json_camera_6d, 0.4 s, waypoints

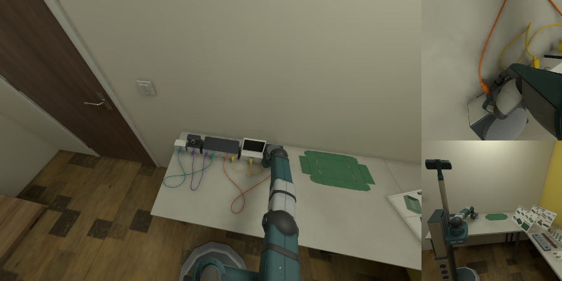R 405 151 935, 69 11 72, -70 35 62, 1, tips 18 34 107, 19 55 107, 7 45 63. Base. Head 100 54. Camera 878, 0 -59 -81
{"arm": {"position": [0.405, 0.151, 0.935], "rotation": [0.183, 0.930, -0.318, -0.703, 0.350, 0.619], "gripper": 0.001, "thumb": [0.018, 0.034, 0.107], "index": [0.019, 0.055, 0.107], "middle": [0.007, 0.045, 0.063]}, "base": [0.000, 0.000, 0.000], "head": [1.745, 0.944]}

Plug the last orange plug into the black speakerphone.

{"arm": {"position": [0.405, 0.155, 0.934], "rotation": [0.184, 0.930, -0.318, -0.705, 0.350, 0.616], "gripper": 0.000, "thumb": [0.018, 0.040, 0.104], "index": [0.020, 0.050, 0.104], "middle": [0.007, 0.045, 0.063]}, "base": [0.000, 0.000, 0.000], "head": [1.745, 0.944]}
